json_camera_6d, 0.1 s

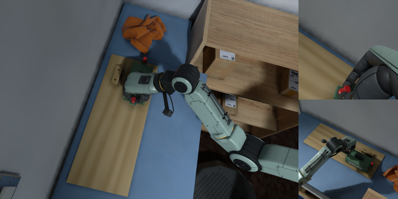R -61 -5 809, -20 36 91, -93 -35 -7, 1, tips 20 40 148, 22 67 150, 8 54 76, -13 51 67. Camera 1684, 14 -39 -91
{"arm": {"position": [-0.061, -0.005, 0.809], "rotation": [-0.294, 0.866, -0.404, -0.934, -0.350, -0.070], "gripper": 0.001, "thumb": [0.020, 0.040, 0.148], "index": [0.022, 0.067, 0.150], "middle": [0.008, 0.054, 0.076], "ring": [-0.013, 0.051, 0.067]}}

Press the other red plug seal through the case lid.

{"arm": {"position": [-0.062, -0.003, 0.813], "rotation": [-0.294, 0.866, -0.404, -0.934, -0.350, -0.069], "gripper": 0.000, "thumb": [0.021, 0.049, 0.146], "index": [0.023, 0.057, 0.147], "middle": [0.008, 0.054, 0.076], "ring": [-0.013, 0.051, 0.068]}}
